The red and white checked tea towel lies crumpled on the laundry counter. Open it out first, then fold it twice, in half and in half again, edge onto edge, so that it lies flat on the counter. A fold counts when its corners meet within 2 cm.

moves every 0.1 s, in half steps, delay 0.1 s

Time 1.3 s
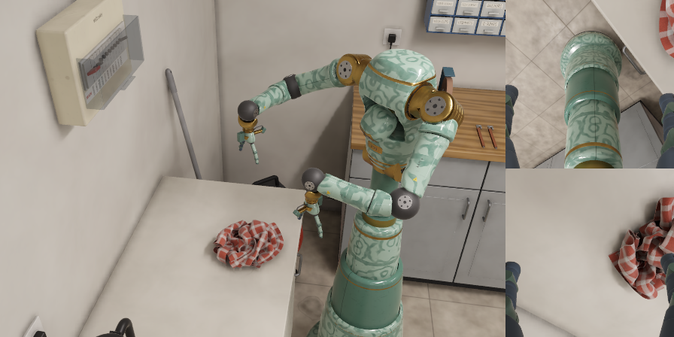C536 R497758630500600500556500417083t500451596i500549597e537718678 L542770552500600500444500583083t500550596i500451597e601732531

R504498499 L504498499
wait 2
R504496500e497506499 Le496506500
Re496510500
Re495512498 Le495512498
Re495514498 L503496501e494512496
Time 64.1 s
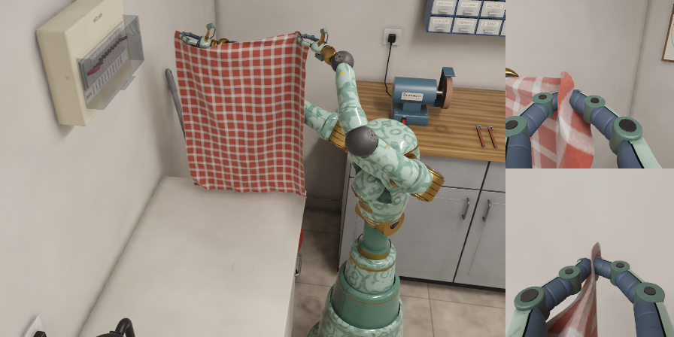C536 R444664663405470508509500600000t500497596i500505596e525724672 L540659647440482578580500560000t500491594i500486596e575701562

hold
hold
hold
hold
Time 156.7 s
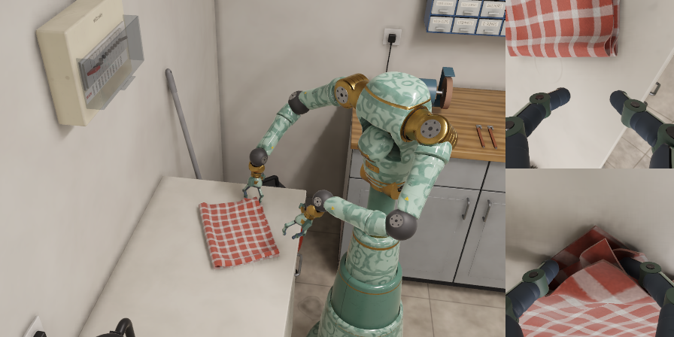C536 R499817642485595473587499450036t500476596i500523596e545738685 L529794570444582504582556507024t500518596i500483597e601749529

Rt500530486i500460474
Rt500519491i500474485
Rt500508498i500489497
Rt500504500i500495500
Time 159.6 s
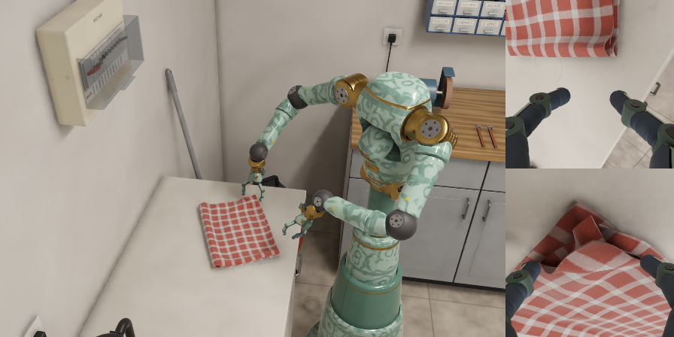C536 R499811642485595473587499450062t500464596i500536597e544733688 L529794570444583504582556507024t500518596i500483597e601749529

hold
hold
R503494501t500514500i500488500 L484506508508496499500
R503492501 L462514518518494496500
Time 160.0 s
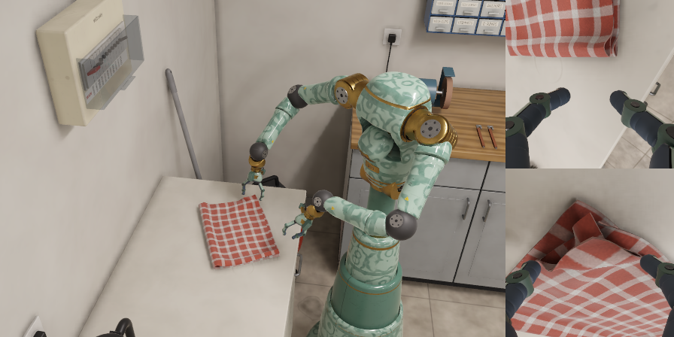C536 R499811642485595473587500450061t500464596i500536597e544733688 L528795570444583504583556508024t500518596i500483597e601749529

R502488499i500488500 L439524531525490493500
R504486499i500488500 L422530537533486492500e435498562
R505486496i500489500 L420534538537484491500
R504486488t500505500i500495500 L428536535535486491500
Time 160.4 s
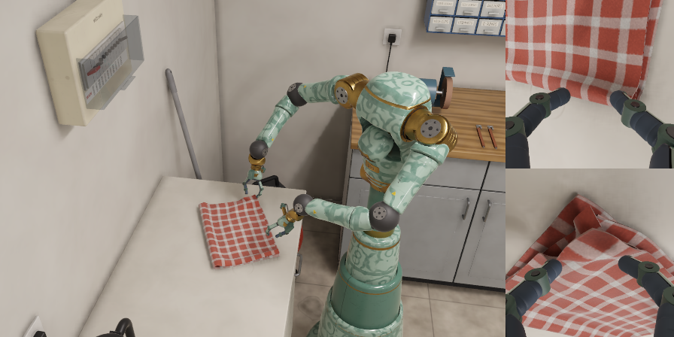C536 R499808642485595473587499450033t500477596i500521597e544731689 L513800577448583517584547526024t500518596i500483597e592749538

R509490471i500496500 L450538525524490495500
R511494455t500505500 L473540512
R512498453t500504499i500493498 L492536503
R510504458t500513495i500480491 L502528499
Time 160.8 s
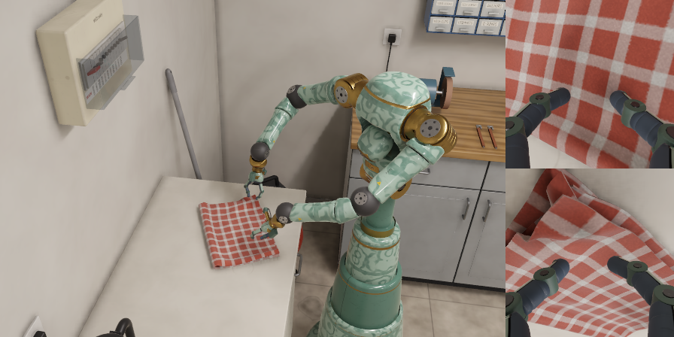C536 R500807635485595473587500450022t500483596i500516597e543733687 L503809582449582526584540537024t500518596i500483597e582748554

R508506469t500506499i500492498 L506520498
R506508481t500498501i500506502 L506514498
R504510488 L504512500
R503510490 L504510499
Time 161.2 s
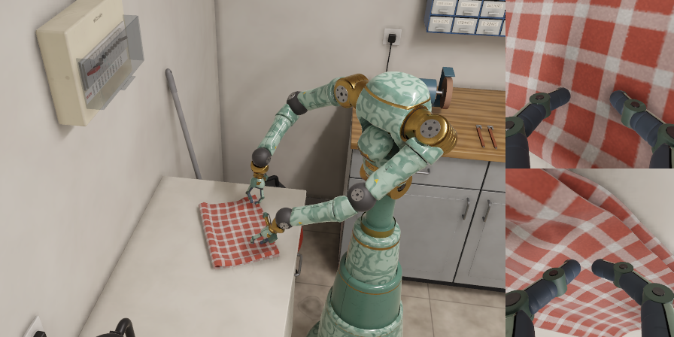C536 R501809629485595473587499450011t500487595i500509595e543738684 L503814582449582526584540537024t500518596i500483597e580748559

R504506494 L506506500
L506500500
hold
R502498499
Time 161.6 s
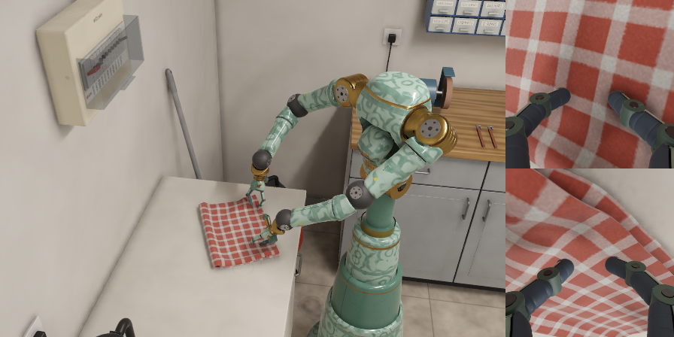C536 R501810628485595473587499450019t500485596i500515597e544740683 L503815582449582526584540537023t500517596i500483597e580748561

R500500500 L504498499
R500510506
R500520513 L504500499
R501520519 Lt500502501
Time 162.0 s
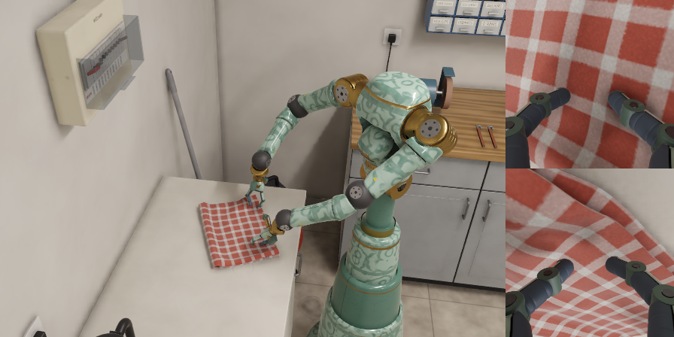C536 R501812629485595473587500450019t500485596i500515597e544740682 L503815582449582526584540537023t500517596i500483597e579748562

R499516522 L504500500
R499508526
R500502528 Lt500503501
R498498530
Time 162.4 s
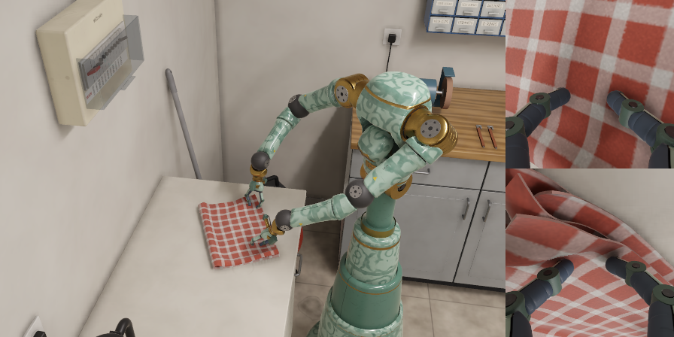C536 R500815634485595473587499450019t500485596i500515597e545740683 L503815582449582526584540537022t500516596i500483597e579748562

R498498529 Lt500504501
R500498528
R499498526 Lt500504502
R500498523 Lt500505502
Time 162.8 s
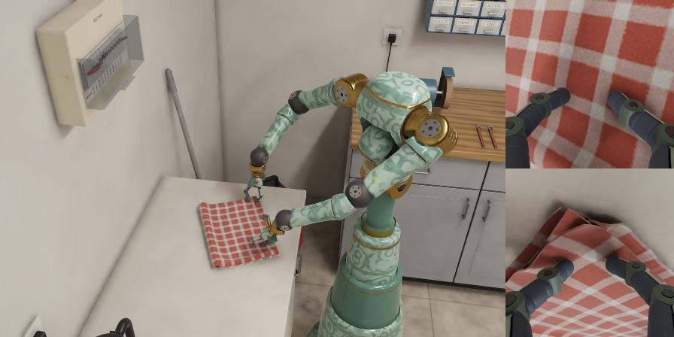C536 R499815640485595473587500450019t500485596i500515597e545738685 L503815582449582526584540537022t500516596i500483597e579748562

R502498523
R501498521
R501500521
R501500521 Lt500506501
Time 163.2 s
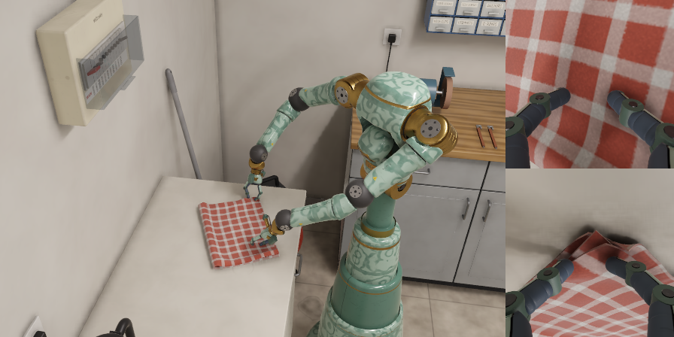C536 R499815645485595473587499450019t500485596i500515597e545736687 L503815582449582526584540537022t500516596i500483597e579748562

R501498521
R501498521
R502496518
R505484513
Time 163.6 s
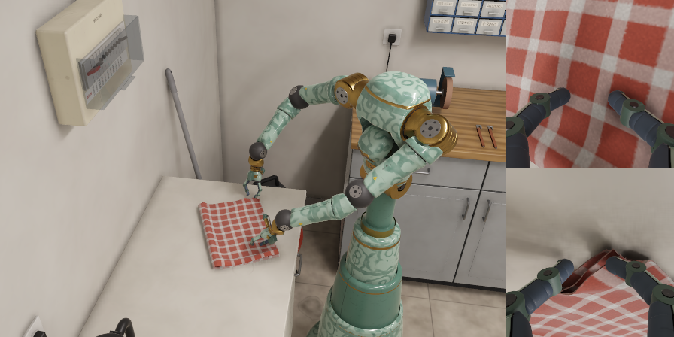C536 R499816650485595473587499450019t500485596i500515597e545734688 L503815582449582526584540537023t500517596i500483597e579748562

R508470505 Lt500506502
R511462502
R511464500 Lt500507502
R508478499
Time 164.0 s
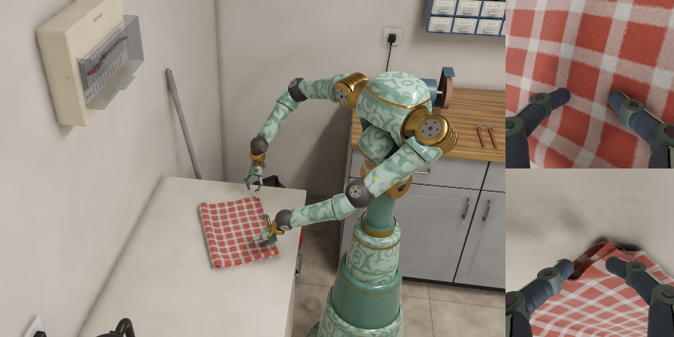C536 R500811651485595473587500450019t500485596i500515597e545728691 L503815582449582526584540537023t500517596i500483597e579748562

Lt500507501
hold
hold
R505496490500492511500t500490500i500510500
R506494481500480523500
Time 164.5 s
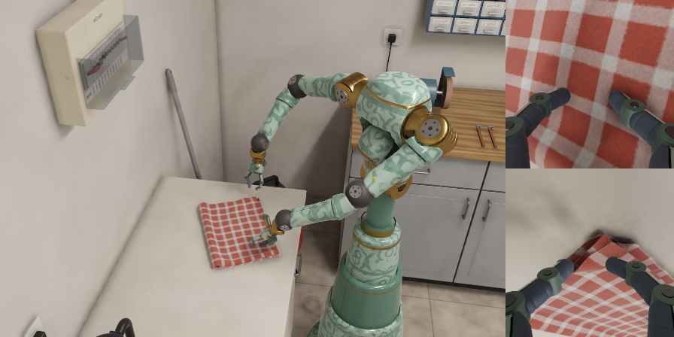C536 R500808651485595473587499450019t500485596i500515597e544725692 L503815582449582526584540537023t500517596i500483597e579748562

R509494471500470536500i500509500
R510494464499466545500 Lt500507501
R511494462498464548500
R510496464499464545500
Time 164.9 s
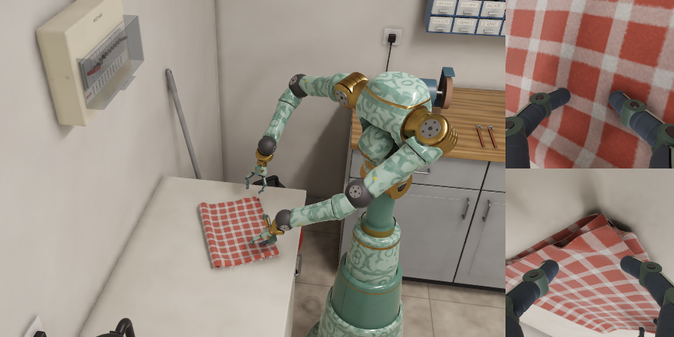C536 R501807646468589468592522468038t500475596i500524597e546726693 L503815582449582526584540537023t500517596i500483597e579748562

R507508472502476533500e544554499 Lt500508502
R505520479501488519500e537556491
R503526486e522544485
R502526493501498502500e510530486
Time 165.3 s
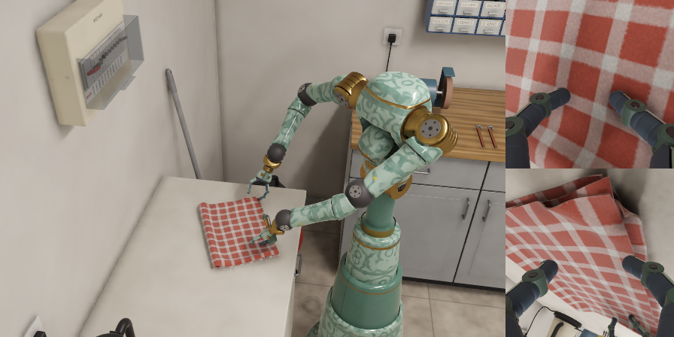C536 R502809639454580461589544485039t500475596i500525597e555736693 L503815582449582526584540537023t500517596i500483597e579748562

R501520502e505516490
R500512511e503506497
R500506517
R499502520
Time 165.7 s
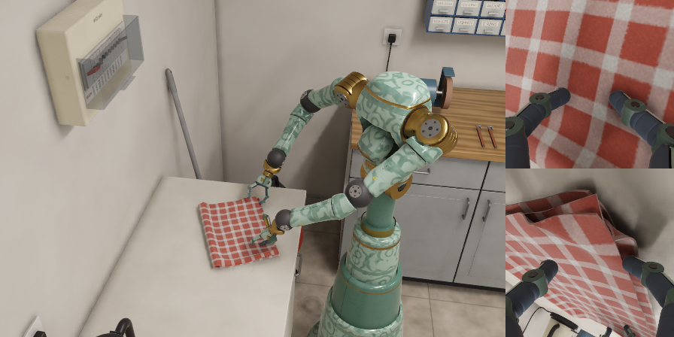C536 R501814639454579461588545486039t500475596i500525597e557740691 L503815582449582526584540537024t500518596i500483597e579748562

R499498520
R499498520e500494504
R499498520
R500498517
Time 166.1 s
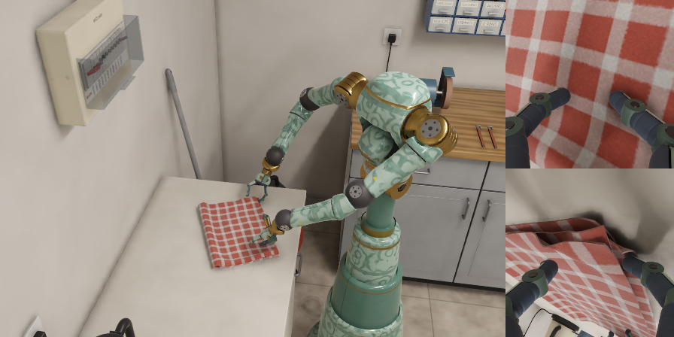C536 R501814643454579461588544486039t500475596i500525597e556738692 L503815582449582526584540537023t500517596i500483597e579748562

R500498517
R500498517
R500498513
hold
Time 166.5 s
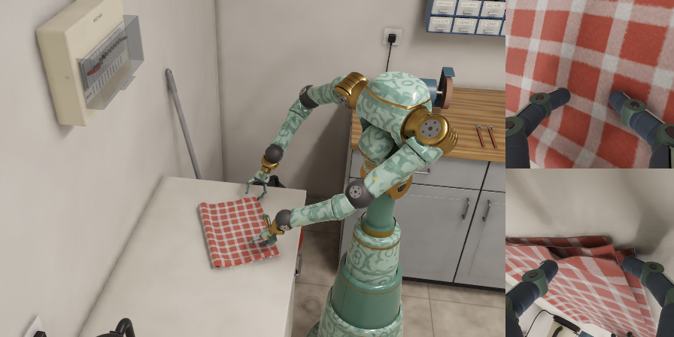C536 R500814648454579461588545486039t500475596i500525597e555736693 L503815582449582526584540537023t500517596i500483597e579748562

hold
hold
Lt500507501
hold
R503498497
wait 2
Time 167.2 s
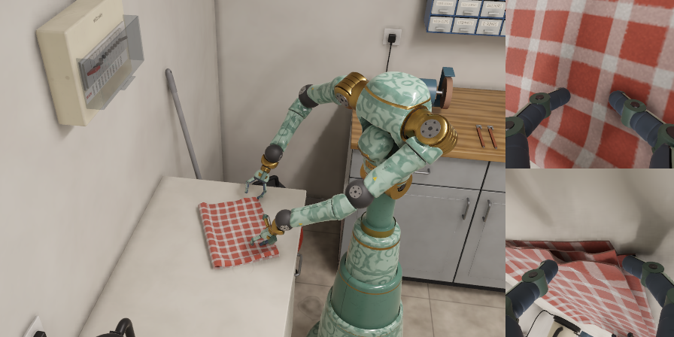C536 R500814648454579461588544486039t500475596i500525597e555736693 L503815582449582526584540537023t500517596i500483597e579748562

hold
Lt500507502
R503498501
R502500506
R501500508
R502498510
R502496512
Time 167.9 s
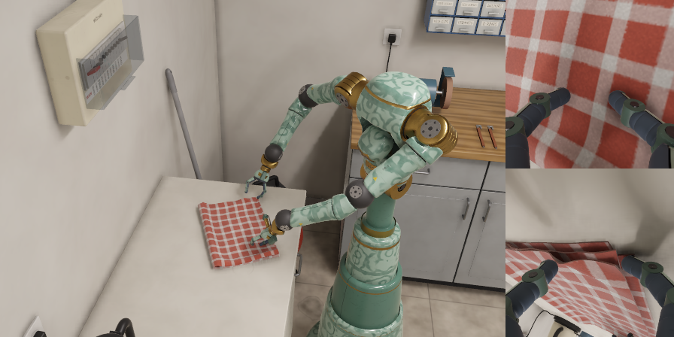C536 R500814649454579460588544486039t500475596i500525597e555735693 L503815582449582526584540537023t500517596i500483597e579748562

R502496512
R503488508
R507476506
R509468507
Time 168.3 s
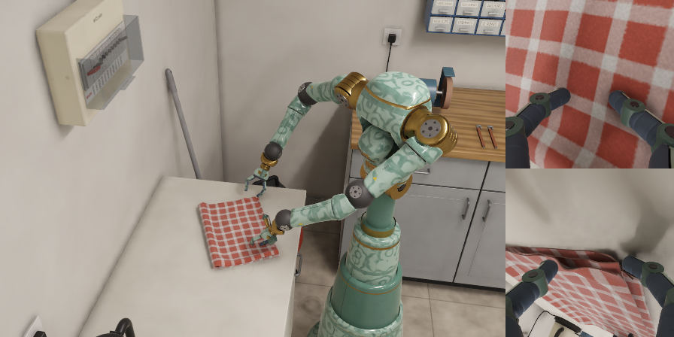C536 R499814651454579461588544486039t500475596i500525597e554733694 L503815582449582526584540537023t500517596i500483597e579748562

R511466507
R510474503
R504486500 Lt500507501
hold
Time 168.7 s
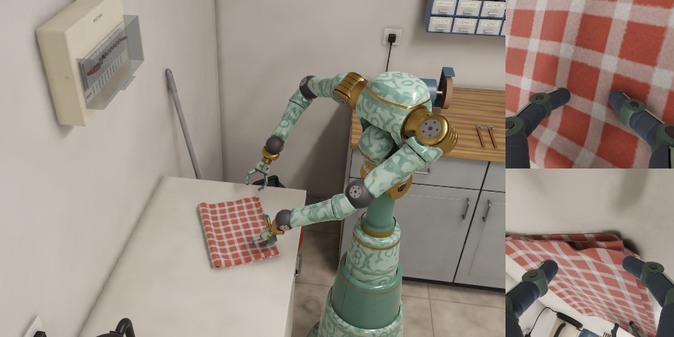C536 R501808653454579461588544486039t500475596i500525597e556729697 L503815582449582526584540537023t500517596i500483597e579748562

hold
hold
R503502490500496489500
R501506485502492478500
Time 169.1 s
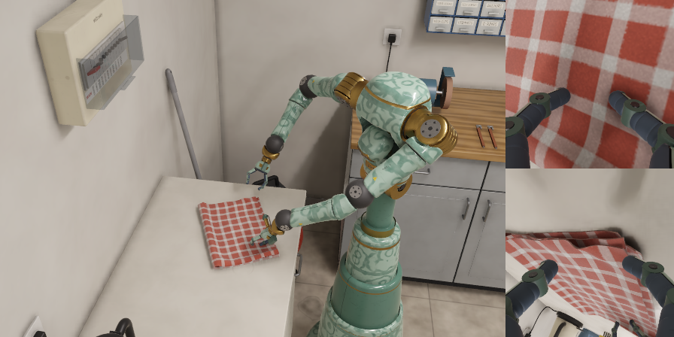C536 R501807652455580460589543486039t500475596i500525597e556728697 L503815582449582526584540537023t500517596i500483597e579748562

R495504491507492474500
R495502498510494475500
R499504492507494474500
R501506485504492471500
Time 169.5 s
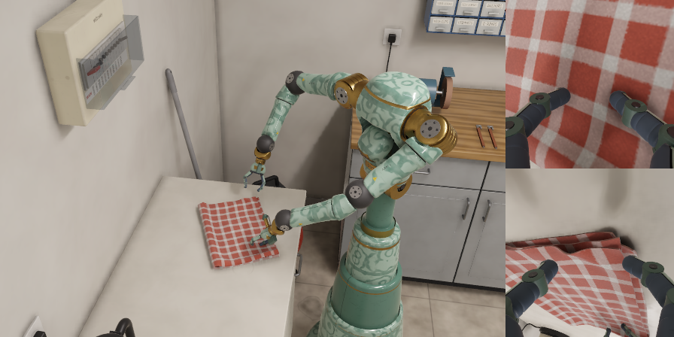C536 R499809651470588462595529492039t500475596i500525597e543721692 L503815582449582526584540537024t500518596i500483597e579748562

R500506483504490471500 Lt500506502
R498506484506490470500
R498504484505492473500
R500502489503496484500
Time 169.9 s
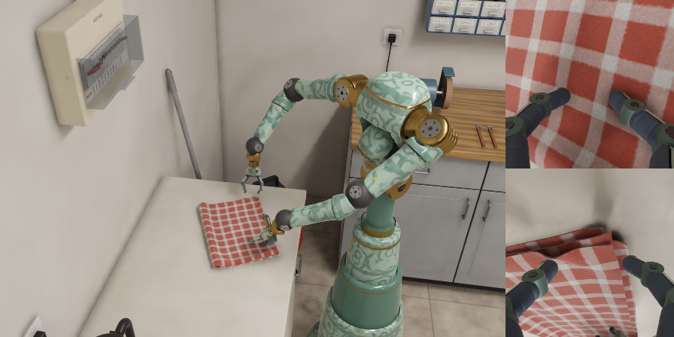C536 R499811648493593465600508499039t500475596i500525597e540727688 L503815582449582526584540537023t500517596i500483597e579748562

hold
R503498501
R503498501500500500500
hold
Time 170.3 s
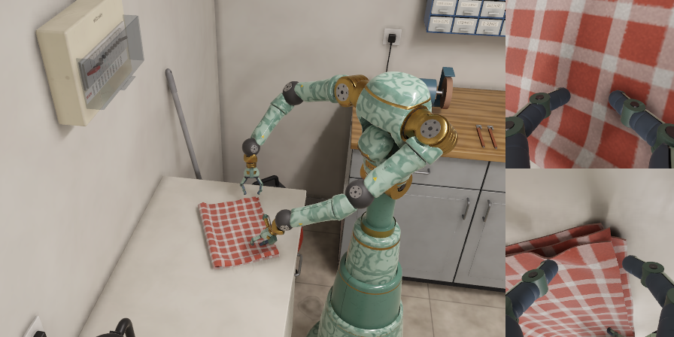C536 R499811647500594466600500501039t500475596i500525597e540729686 L503815582449582526584540537023t500517596i500483597e579748562

hold
R502510499
R502522499
R502522499 Lt500506501
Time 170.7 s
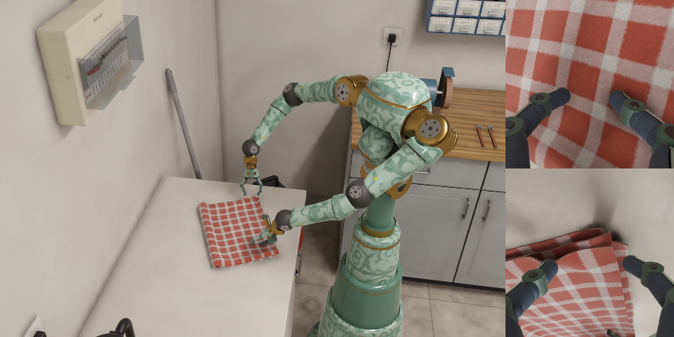C536 R499812647500594466600500501039t500475596i500525597e540730686 L503815582449582526584540537023t500517596i500483597e579748562

R502516499
R502512499
R502510499
R504506499
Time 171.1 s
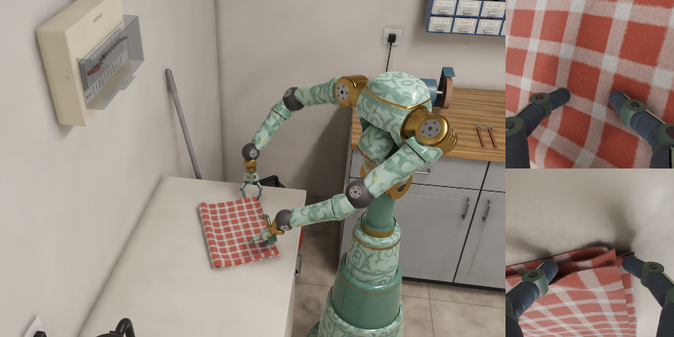C536 R499817647500594466600500501039t500475596i500525597e540733684 L503815582449582526584540537023t500517596i500483597e579748562

hold
hold
Ri500493500
Ri500486500
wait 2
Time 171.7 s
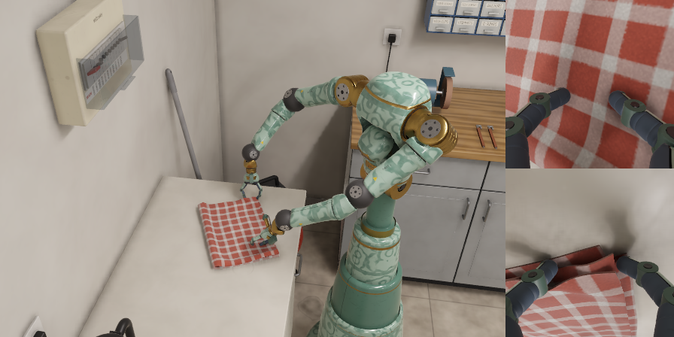C536 R499817647500594465600500501034t500474596i500519596e540734683 L503815582449582526584540537023t500517596i500483597e579748562

hold
hold
hold
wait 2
R502494499 Lt500506502
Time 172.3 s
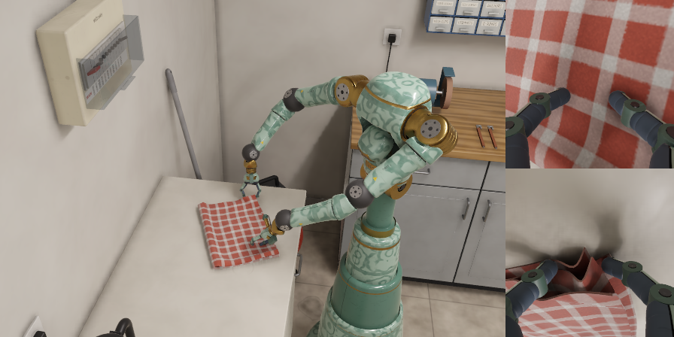C536 R499817647500594465600500501027t500474596i500512596e540734683 L503815582449582526584540537023t500517596i500483597e579748562

R503486501
R505480502
R508478504
R507474508
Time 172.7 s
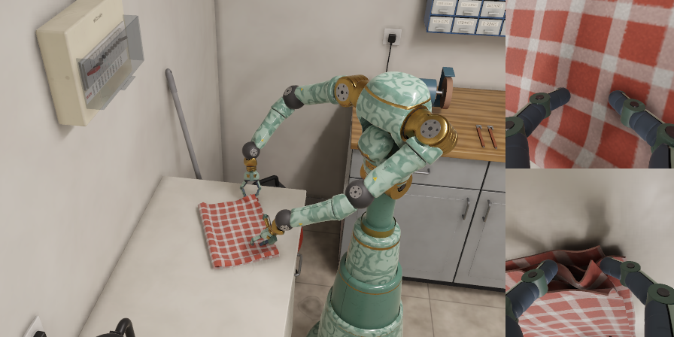C536 R499814647500594466600500501026t500475596i500511596e540732685 L503815582449582526584540537023t500517596i500483597e579748562

R507472508
R506482504
R504492500
hold
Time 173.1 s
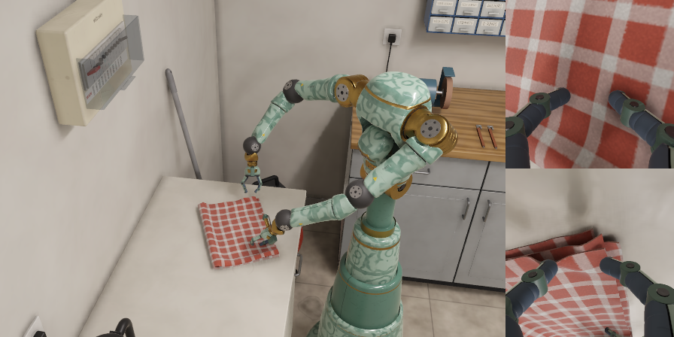C536 R500810649500594466600500501026t500475596i500511596e540728687 L503815582449582526584540537023t500517596i500483597e579748562

hold
R503498497502512499500i500512500 L504494500
R504496494504528499500i500514500 L504484500
R505494492505542496500i500512500 L508472499
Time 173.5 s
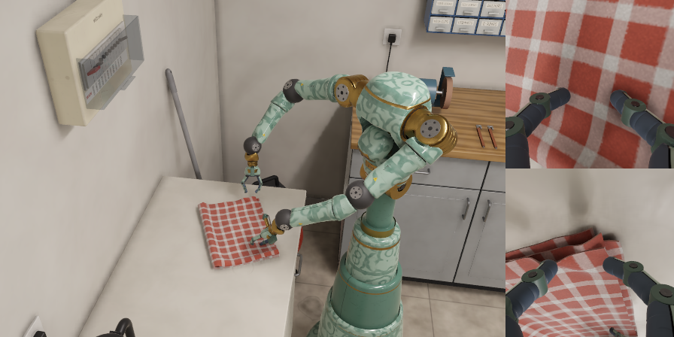C536 R500810648499594466600500495031t500475596i500516597e540727688 L503814582449582526584540537026t500520597i500483597e579748561

R507494491507552495500 L514462497t500499500
R509494490508558497500 L531462493t500496499
R511496490508558497500 L550464486t500495499e538506430
R513500489507558495500e506510500 L568468481t500497499e551506426
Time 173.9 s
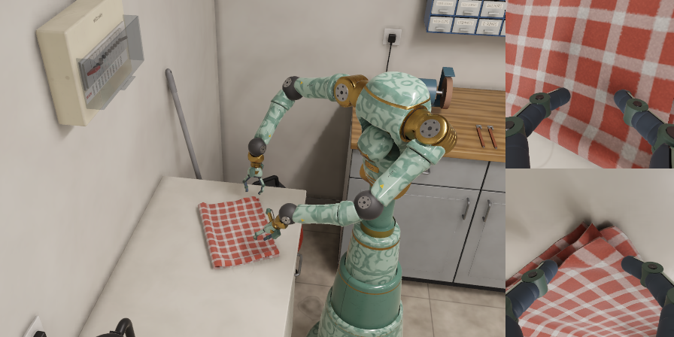C536 R500810647489596474590498457039t500475596i500525596e540725688 L507808581449582525584540537026t500520597i500483597e584750551

R515502488507558495500 L578470480
R513502489508558497500 L584472480
R511500490506554498500 L582474480
R510500492504542499500 L567480484
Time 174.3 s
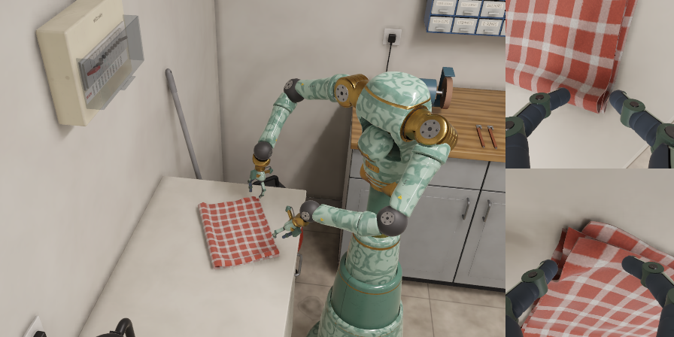C536 R503810644483597484565499424039t500475596i500525596e541727688 L524802576449582525583540537024t500518597i500483597e597751536

R509500495504530499500 L545486490
R506500498501516497500 L524492495
hold
hold
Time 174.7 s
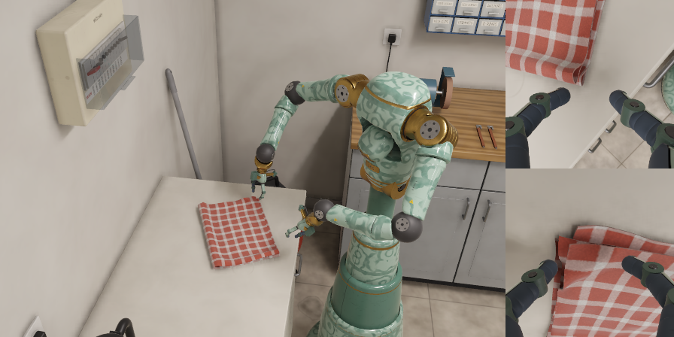C536 R504810644482598489550500413039t500475596i500525596e541729688 L532799574449582525584540537024t500518597i500483597e606752530

hold
R504512499
R504524499
R504524499
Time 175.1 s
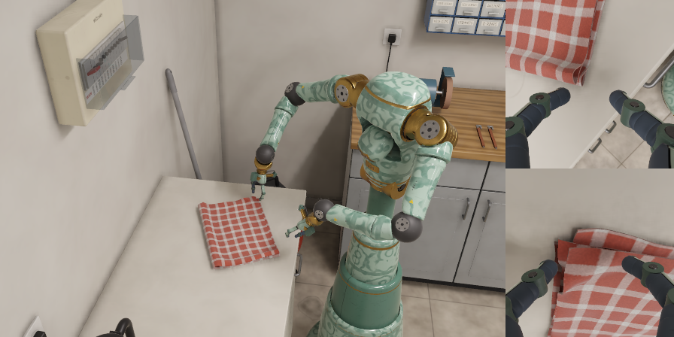C536 R504812644482598489550500413039t500475596i500525596e542730687 L531799574449582526584540537024t500518597i500483597e606752529

R502518499
R502514499
R502512499
R504506499
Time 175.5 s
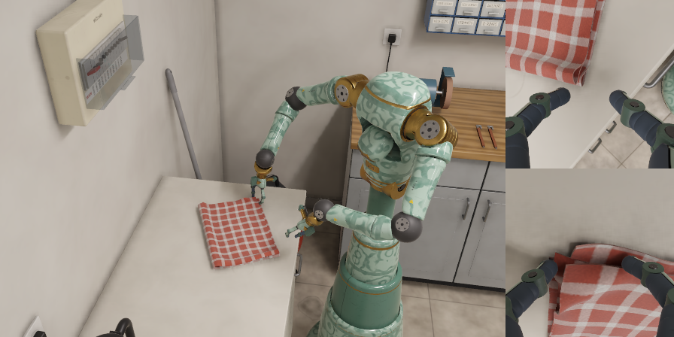C536 R503817643482598489550500413039t500475596i500525596e542734686 L531799574449582526584540537024t500518597i500483597e606752529

hold
Ri500501501
hold
Ri500494501
Ri500486501
R503502501
Ri500489500
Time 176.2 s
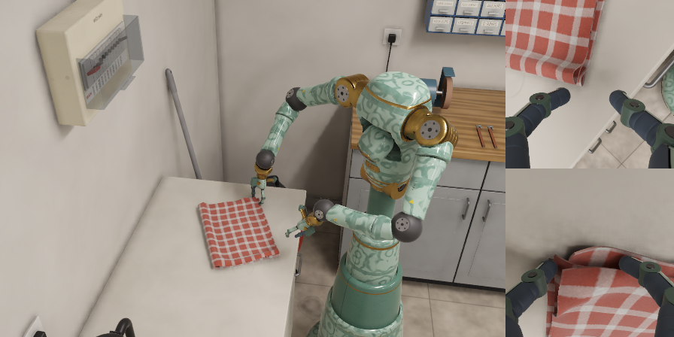C536 R504817643482598489550499413036t500474596i500522597e542734685 L531799574449582526584540537024t500518597i500483597e606752530

hold
hold
hold
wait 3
R503494501
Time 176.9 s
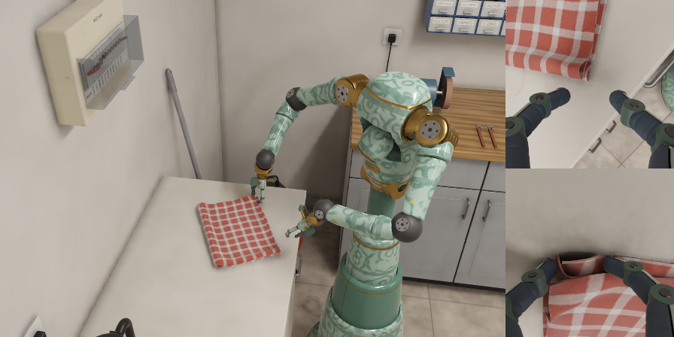C536 R504817643482598489550499413028t500474596i500513597e542734685 L531799574449582526584540537024t500518597i500483597e606752530

R503488501
R501482504
R502476506
R501468508
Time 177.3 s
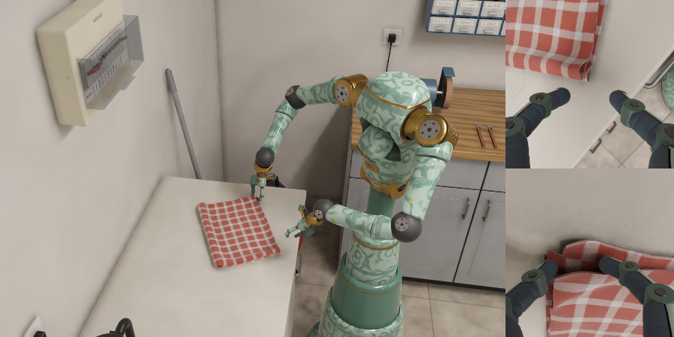C536 R503814644482598489550499413025t500475596i500511597e542733686 L531799574449582526584540537024t500518597i500483597e606752530

R502468510
R502478506
hold
hold
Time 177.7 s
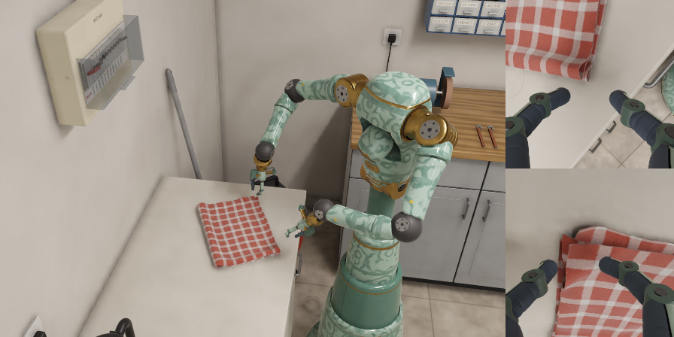C536 R503809645482598489550500413025t500475596i500511597e542728689 L531799574449582526584540537024t500518597i500483597e606752529

hold
R495498504499488503500t500495500i500519500
R488498509497472503500t500491500i500523500
R481496513492456503500
R476496517491446503500
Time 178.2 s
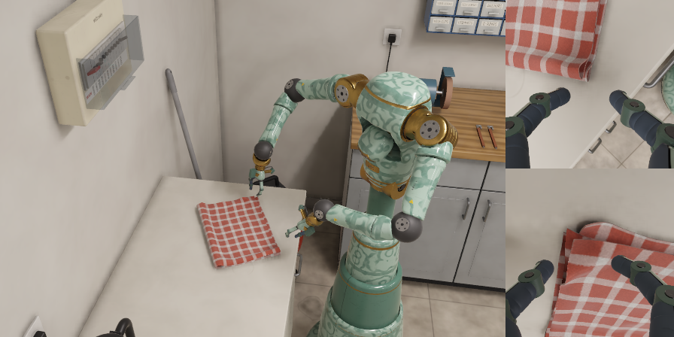C536 R501809646482597486558499419042t500470596i500523598e541727689 L531799574449582526584540537024t500518597i500483597e606752529

R473498519491442503500
R472498517491442505500
R475498513491440505500
R477500513491440503500
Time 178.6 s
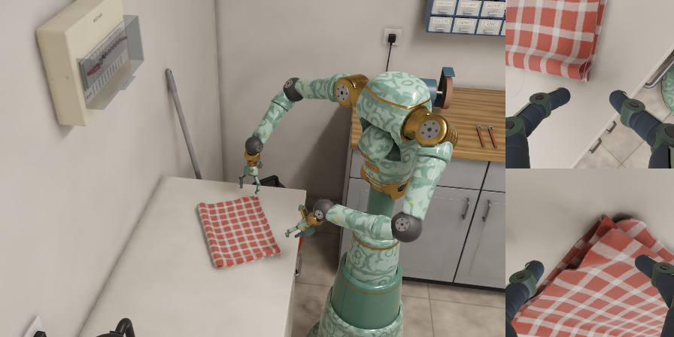C536 R496809650488596475583496444056t500466596i500533597e540726688 L531799574449582526584540537024t500518597i500483597e606752529

R478506510491440503500
R477512506491440505500
R476516505491440505500
R480518503491442503500
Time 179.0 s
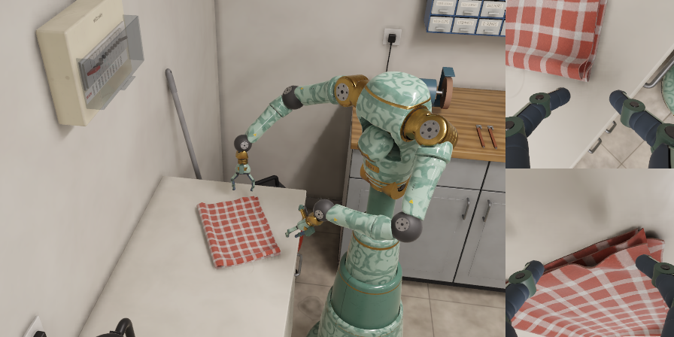C536 R490811652500593464600497491057t500466596i500533597e539733683 L531799574449582526584540537024t500518597i500483597e606752529

R487514500492454503500
R494510500495466504500
R499504503499482503500
hold
